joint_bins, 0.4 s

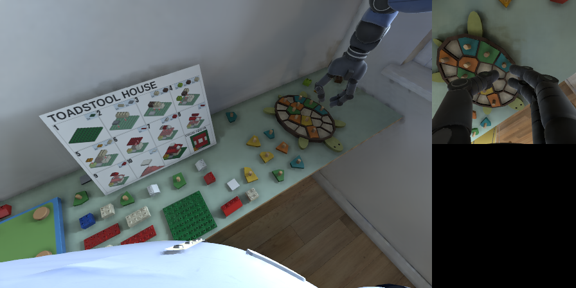R joints 116 39 -126 99 -69 16 -117, 797 -295 90, -1 0 -100, -11 -99 0, 18, tips 0 -21 176, 15 19 178, -15 19 178. Torso joints 604. Base. Camera 127 11 609, 56 13 -82, 22 -97 -1

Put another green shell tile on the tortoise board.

129 128 128 128 127 129 128 31 128 128 128 128 128 128 128 128 128 128 128 128 128
